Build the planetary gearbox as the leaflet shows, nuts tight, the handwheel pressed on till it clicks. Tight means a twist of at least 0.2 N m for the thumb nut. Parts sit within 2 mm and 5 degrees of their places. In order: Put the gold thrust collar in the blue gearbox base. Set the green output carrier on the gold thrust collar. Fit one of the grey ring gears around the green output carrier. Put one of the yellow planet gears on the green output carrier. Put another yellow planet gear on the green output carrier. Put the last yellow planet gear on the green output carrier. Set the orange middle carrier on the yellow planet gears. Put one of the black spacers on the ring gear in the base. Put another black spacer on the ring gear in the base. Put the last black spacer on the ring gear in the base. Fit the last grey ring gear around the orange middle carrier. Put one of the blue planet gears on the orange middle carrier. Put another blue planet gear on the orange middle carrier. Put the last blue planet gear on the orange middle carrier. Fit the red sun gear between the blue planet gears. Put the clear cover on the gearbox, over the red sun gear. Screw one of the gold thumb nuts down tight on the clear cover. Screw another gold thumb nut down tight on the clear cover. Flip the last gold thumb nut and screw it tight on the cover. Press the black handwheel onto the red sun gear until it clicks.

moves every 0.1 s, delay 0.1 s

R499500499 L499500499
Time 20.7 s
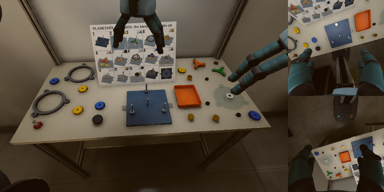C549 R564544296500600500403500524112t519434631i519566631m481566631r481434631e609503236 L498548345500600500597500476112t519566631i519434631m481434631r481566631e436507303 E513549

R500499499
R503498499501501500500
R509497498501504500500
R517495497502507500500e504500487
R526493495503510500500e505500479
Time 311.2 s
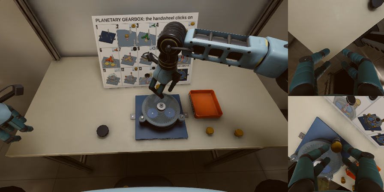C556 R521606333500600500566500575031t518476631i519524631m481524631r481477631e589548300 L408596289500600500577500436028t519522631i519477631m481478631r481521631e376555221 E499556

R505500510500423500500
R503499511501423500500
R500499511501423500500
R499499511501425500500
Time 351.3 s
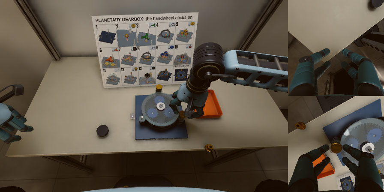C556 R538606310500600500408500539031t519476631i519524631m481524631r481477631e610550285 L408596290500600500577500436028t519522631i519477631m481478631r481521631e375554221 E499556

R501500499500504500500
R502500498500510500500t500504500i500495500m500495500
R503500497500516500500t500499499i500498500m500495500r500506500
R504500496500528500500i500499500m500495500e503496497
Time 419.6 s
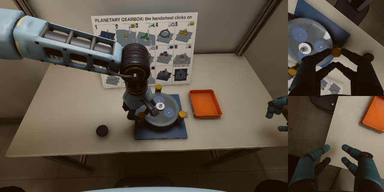C556 R608596295500600500464500593027t519478631i519522631m481522631r481478631e600490238 L497605309501600500416500446019t519518631i519483631m481494627r481505627e424525299 E499556

hold
hold
hold
L499499499500500500500
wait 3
Li501530484m500515492r500485491
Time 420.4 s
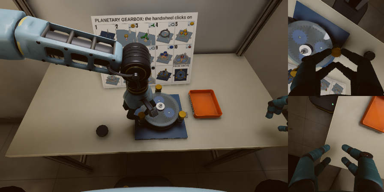C556 R608595295500600500464500593027t519478631i519522631m481522631r481478631e600490238 L497605309500600500414500449019t519518631i519483631m481494627r481505627e425525299 E499556

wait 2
Lm500514492r500486491
Lt500487495i500522490m500509494r500491494
L498500499500498500500t500496499i500507498m500501499r500499499
L497501499501494500500t500501500i500499500m500496500r500504500
L496501499501487500500t500503500i500497500m500494501r500506501
L496501498500479500500t500505500i500495500m500491501r500509501
L495501496500465500500t500507500i500495499m500488502r500513502
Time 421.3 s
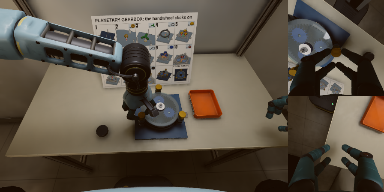C556 R608596295500600500464500593027t519478631i519522631m481522631r481478631e600490238 L497605309500600500417500444024t519520631i519480632m481491627r481508627e425525299 E499556

L494500493500451500500t500504500i500497499m500488503r500513503
L494500491500440500500t499500500e499489496
L495499489500434499500m500494502r500506502e500487495
L497499488500431499500t500498500e502486495
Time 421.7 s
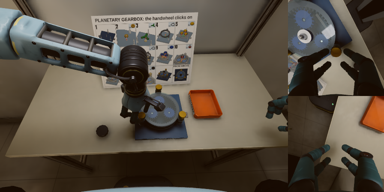C556 R608595295500600500464500593027t519478631i519522631m481522631r481478631e601490238 L495605307500600500452500413033t519525631i519476631m481479630r481521630e424523298 E499556

L498499488500430499500e504488496
L500500489499429500500i500501500e507486496
L502499489499429500500
L504500490499429500500
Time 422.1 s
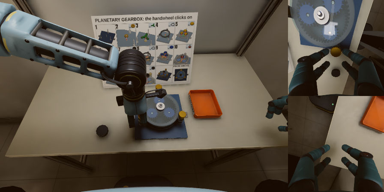C556 R608595295501600500464500593027t519478631i519522631m481522631r481478631e601490238 L495605304500600501527501404031t519523631i519476631m481476631r481523631e425519296 E499556

L506499490500429500500
L508500492500429500500
L509500494500430500500e518485496
L510499497500430499500e520484495
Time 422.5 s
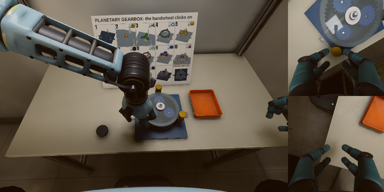C556 R608595295501600500464500593027t519478631i519522631m481522631r481478631e600490238 L497605301500600500588500452030t519523631i519477631m481476631r481524631e429514295 E499556

L510499499500430499500e521484494
L510499500500429500500e521485493
L510499502500429500500e521486493
L508500504500429500500e521487492
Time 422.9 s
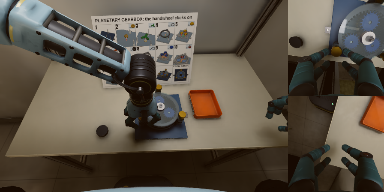C556 R608596295501600500464500593027t519478631i519522631m481522631r481478631e600490238 L500605300500600500596500528030t519523631i519477631m481476631r481524631e435509293 E499556

L508499507500429499500e520487492
L506500509500429499500e520487491
L504499509500432499500
L502499509500439500500
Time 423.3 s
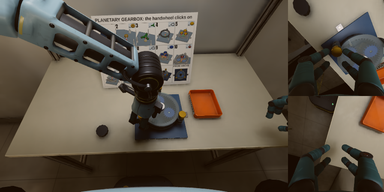C556 R608595295501600500464500593027t519478631i519522631m481522631r481478631e600490238 L503605303500600500538500593030t519523631i519477631m481476631r481524631e443504290 E499556

L500499507500450500500
L499499504500467500500
hold
L499500500
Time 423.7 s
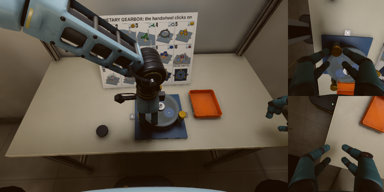C556 R608596295501600500464500593027t519478631i519522631m481522631r481478631e600490238 L504605305500600500488500599030t519523631i519477631m481476631r481524631e446502288 E499556

hold
hold
Lt500499500m500501500r500499500
L499499499500503500500t500495500i500504500m500510500r500495500
L499499498500506500500
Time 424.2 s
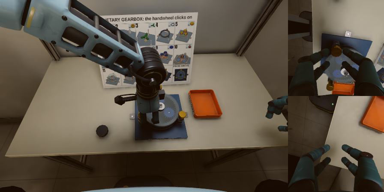C556 R608595295500600500464500593027t519478631i519522631m481522631r481478631e600490238 L504605306500600500483500599030t519523631i519477631m481476631r481524631e447501288 E499556

L499499497500513500500t500495500i500504500m500505500r500495500
L499500495500521500500t500501500i500504500m500504500r500495500
L498500493500535500500i500499500r500495500
L497500491500549500500t500493498i500508498m500508498r500492498
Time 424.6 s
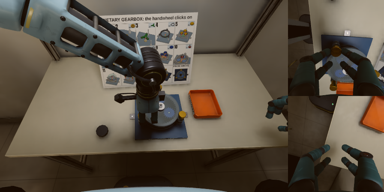C556 R608595295500600500464500593027t519478631i519522631m481522631r481478631e600490238 L504605305500600500495500600024t519520631i519480631m481484631r481518631e446502288 E499556

L495500490500561500500t500480492i500525489m500524488r500477488
L494500489500568500500t500471485i500539476m500536475r500465476
L492500490501571500500t499470484i500541473m500533475r500467476e481513509
L490499490501572500500t499472486i500539475m500527480r500473481e480513507
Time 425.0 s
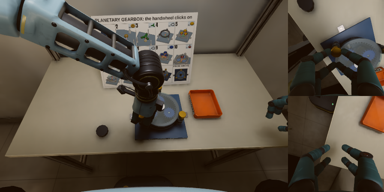C556 R608596295500600500464500593027t519478631i519522631m481522631r481478631e600490237 L503605302500600500561500579019t519518630i519483630m481496627r481506626e439507292 E499556

L488499492501573500500i500538476m500526481r500474482e479513507
L487499494500573500500e478515507
L486499497500574500500t500473487i500538477m500526482r500475483e478516506
L486499499500573500500i500537477m500525482e479516505
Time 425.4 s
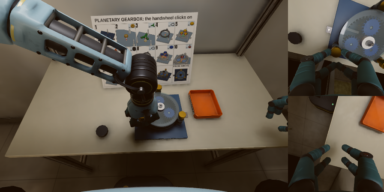C556 R608596295500600500464500593027t519478631i519522631m481522631r481478631e600490237 L500605300500600501598500519019t519518630i519483630m481496626r481506626e434510293 E499556

L487499501500573500500e481515504
L487499504500573500500
L489499506501574501500
L490499508501574500500t500474487i500536478m500525483r500476484
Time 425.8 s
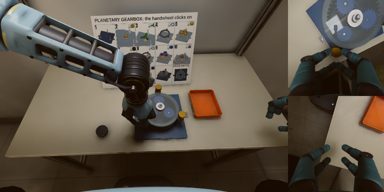C556 R607595295500600500464500593027t519478631i519522631m481522631r481478631e600490237 L496605301500600500581500441019t519518630i519483630m481496627r481506626e428515295 E499556

L492499509501573500500
L494499510500573500500e492515504
L497499511500573501500e497512504
L499499511501573501500e500511504
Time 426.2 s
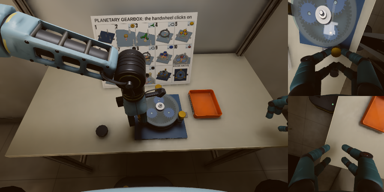C556 R607595295500600500464500593027t519478631i519522631m481522631r481478631e600490237 L494605304501600500512500401019t520518630i519482630m481496627r481506627e423521297 E499556

L502499510501573500500e501511504
L504499509501572500500e504512505
L505499508500565500500e505511505
L504499506500554500500t499475489i500536479m500524484r500476485e505508504
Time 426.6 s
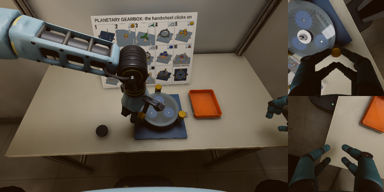C556 R607595295500600500464500593027t519478631i519522631m481522631r481478631e600490238 L496605308500600500428500430019t520518630i519482630m481496627r481506627e424525299 E499556

L502499504500535500500
L500499502
hold
Lt499477489i500535480m500522485r500478486
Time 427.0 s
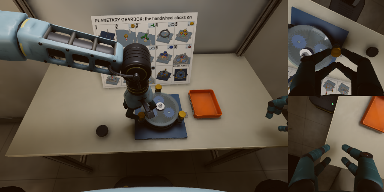C556 R607596296500600500464500593027t519478631i519522631m481522631r481478631e600490238 L497605309500600500407500462019t519517630i519482631m481496627r481506627e425526299 E499556

Lt499478490i500534481m500521486r500479487
Li501533482r500480487
L499500499500500500500
hold
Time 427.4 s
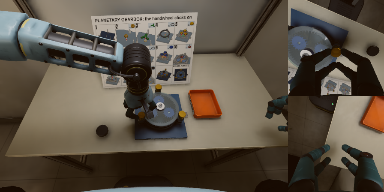C556 R607596296500600500464500593027t519478631i519522631m481522631r481478631e600490238 L497605309500600500407500464019t519517630i519482631m481496627r481506627e425526299 E499556

hold
hold
L499500499500500500500
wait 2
Lm500520486r500481487
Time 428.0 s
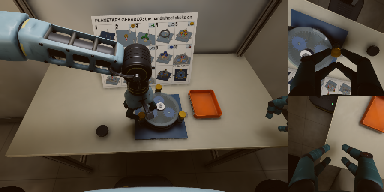C556 R608596295500600500464500593027t519478631i519522631m481522631r481478631e600490238 L498605309500600500407500464019t519517630i519482631m481496627r481506627e425526299 E499556

L499499500500499500500t500484494i500524489m500513491r500487492
L498499500500497500500t500495499i500507498m500502498r500498498
L497499501500493500500t500501500i500499500m500496500r500504500
L496499501501487500500t500503500i500497500m500494501r500506501
L495500500501479500500t500505500i500495500m500491501r500509501
